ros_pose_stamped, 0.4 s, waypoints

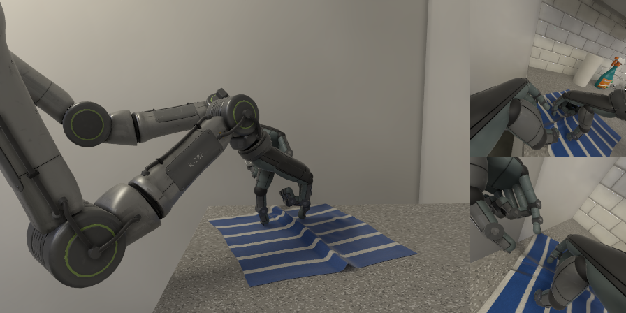R 631 -229 20, 4 11 -99, 92 -39 0, 42, tips 18 14 148, 18 97 149, 8 52 88, -11 48 78, -25 46 71. L 666 -154 94, -49 -61 -62, -78 63 0, 27, tips 18 -25 148, 18 -87 149, 7 -52 88, -12 -48 79, -25 -46 71. Camera 68 -789 309, 61 77 -20, 78 -63 -5
right_pose: {position: {x: 0.6313, y: -0.2289, z: 0.0196}, orientation: {x: -0.831, y: -0.553, z: -0.047, w: 0.033}}
right_gripper: {position: 0.0418}
right_thumb: {thumb_x: 0.0176, thumb_y: 0.0144, thumb_z: 0.1479}
right_index: {index_x: 0.0179, index_y: 0.0966, index_z: 0.1490}
right_middle: {middle_x: 0.0075, middle_y: 0.0515, middle_z: 0.0883}
right_ring: {ring_x: -0.0114, ring_y: 0.0477, ring_z: 0.0784}
right_little: {little_x: -0.0252, little_y: 0.0463, little_z: 0.0708}
left_pose: {position: {x: 0.6665, y: -0.1537, z: 0.0942}, orientation: {x: 0.387, y: -0.813, z: 0.188, w: 0.393}}
left_gripper: {position: 0.0267}
left_thumb: {thumb_x: 0.0179, thumb_y: -0.0247, thumb_z: 0.1480}
left_index: {index_x: 0.0185, index_y: -0.0869, index_z: 0.1491}
left_middle: {middle_x: 0.0072, middle_y: -0.0516, middle_z: 0.0880}
left_ring: {ring_x: -0.0117, ring_y: -0.0477, ring_z: 0.0790}
left_little: {little_x: -0.0251, little_y: -0.0462, little_z: 0.0706}

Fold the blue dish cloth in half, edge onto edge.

right_pose: {position: {x: 0.6314, y: -0.2286, z: 0.0221}, orientation: {x: -0.831, y: -0.553, z: -0.048, w: 0.033}}
right_gripper: {position: 0.0421}
right_thumb: {thumb_x: 0.0175, thumb_y: 0.0142, thumb_z: 0.1479}
right_index: {index_x: 0.0180, index_y: 0.0971, index_z: 0.1490}
right_middle: {middle_x: 0.0075, middle_y: 0.0516, middle_z: 0.0879}
right_ring: {ring_x: -0.0115, ring_y: 0.0477, ring_z: 0.0781}
right_little: {little_x: -0.0250, little_y: 0.0463, little_z: 0.0708}
left_pose: {position: {x: 0.6663, y: -0.1537, z: 0.0943}, orientation: {x: 0.387, y: -0.813, z: 0.188, w: 0.394}}
left_gripper: {position: 0.0275}
left_thumb: {thumb_x: 0.0179, thumb_y: -0.0249, thumb_z: 0.1479}
left_index: {index_x: 0.0184, index_y: -0.0869, index_z: 0.1491}
left_middle: {middle_x: 0.0072, middle_y: -0.0517, middle_z: 0.0881}
left_ring: {ring_x: -0.0118, ring_y: -0.0478, ring_z: 0.0791}
left_little: {little_x: -0.0252, little_y: -0.0463, little_z: 0.0711}
